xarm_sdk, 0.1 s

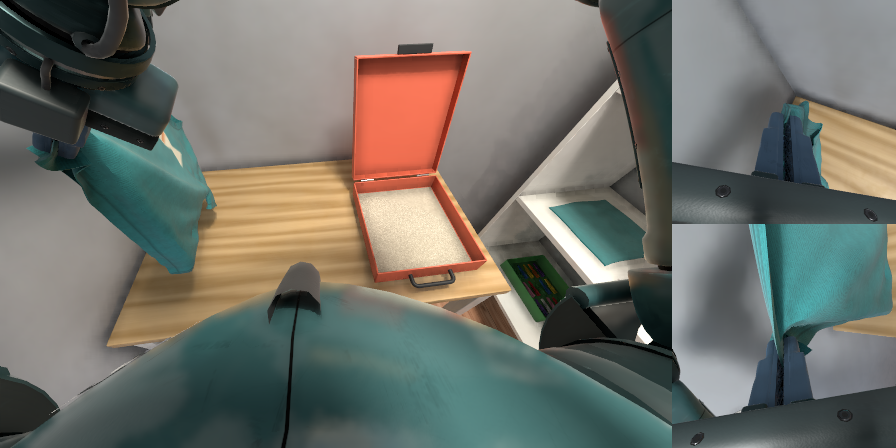R 319 218 417, 22 74 -63, 16 -66 -73, 3. L 664 311 415, 50 47 -73, 22 -88 -42, 4. Base. Camera 103 -10 535, 60 -8 -80, -13 -99 0
right.set_servo_cartesian([319.1, 217.8, 417.5, -130.8, -15.5, -3.6])
right.set_gripper_position(22)
left.set_servo_cartesian([664.0, 310.8, 415.1, -150.0, -33.0, -3.5])
left.set_gripper_position(30)
base.move(0.0, 0.0, 0.0)

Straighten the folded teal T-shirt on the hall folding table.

right.set_servo_cartesian([320.0, 224.7, 425.4, -130.3, -16.0, -3.2])
right.set_gripper_position(40)
left.set_servo_cartesian([665.1, 326.5, 426.9, -148.2, -33.4, -3.6])
left.set_gripper_position(41)
base.move(0.0, 0.1, 0.0)
